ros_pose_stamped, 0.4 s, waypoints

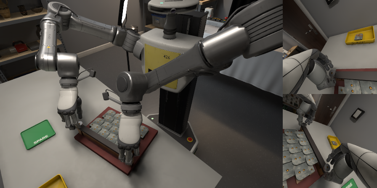R 606 -79 94, 0 0 -100, 80 60 0, 34, tips 14 26 134, 26 76 136, 7 76 135, -11 44 71. L 581 174 91, 0 -1 -100, -80 -60 1, 34, tips 14 -26 134, 26 -76 136, 7 -76 135, -11 -43 71. Base. Camera 771 408 589, -58 -50 -64, -63 78 -4
right_pose: {position: {x: 0.6057, y: -0.0789, z: 0.0937}, orientation: {x: 0.447, y: 0.895, z: -0.001, w: 0.002}}
right_gripper: {position: 0.0336}
right_thumb: {thumb_x: 0.0145, thumb_y: 0.0258, thumb_z: 0.1341}
right_index: {index_x: 0.0260, index_y: 0.0755, index_z: 0.1358}
right_middle: {middle_x: 0.0067, middle_y: 0.0756, middle_z: 0.1351}
right_ring: {ring_x: -0.0106, ring_y: 0.0436, ring_z: 0.0709}
left_pose: {position: {x: 0.5813, y: 0.1742, z: 0.0911}, orientation: {x: 0.895, y: -0.446, z: 0.000, w: 0.006}}
left_gripper: {position: 0.0338}
left_thumb: {thumb_x: 0.0145, thumb_y: -0.0257, thumb_z: 0.1342}
left_index: {index_x: 0.0259, index_y: -0.0757, index_z: 0.1356}
left_middle: {middle_x: 0.0071, middle_y: -0.0757, middle_z: 0.1354}
left_ring: {ring_x: -0.0108, ring_y: -0.0432, ring_z: 0.0708}
base: {forward: 0.0000, left: 0.0000, turn_left: 0.000}

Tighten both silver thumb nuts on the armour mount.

right_pose: {position: {x: 0.6063, y: -0.0785, z: 0.0838}, orientation: {x: 0.447, y: 0.894, z: -0.001, w: 0.002}}
right_gripper: {position: 0.0307}
right_thumb: {thumb_x: 0.0146, thumb_y: 0.0276, thumb_z: 0.1341}
right_index: {index_x: 0.0258, index_y: 0.0736, index_z: 0.1358}
right_middle: {middle_x: 0.0066, middle_y: 0.0745, middle_z: 0.1350}
right_ring: {ring_x: -0.0106, ring_y: 0.0436, ring_z: 0.0719}
left_pose: {position: {x: 0.5826, y: 0.1743, z: 0.0816}, orientation: {x: 0.895, y: -0.446, z: 0.001, w: 0.006}}
left_gripper: {position: 0.0317}
left_thumb: {thumb_x: 0.0145, thumb_y: -0.0267, thumb_z: 0.1342}
left_index: {index_x: 0.0259, index_y: -0.0747, index_z: 0.1356}
left_middle: {middle_x: 0.0071, middle_y: -0.0747, middle_z: 0.1354}
left_ring: {ring_x: -0.0110, ring_y: -0.0432, ring_z: 0.0708}
base: {forward: 0.0000, left: 0.0001, turn_left: 0.000}
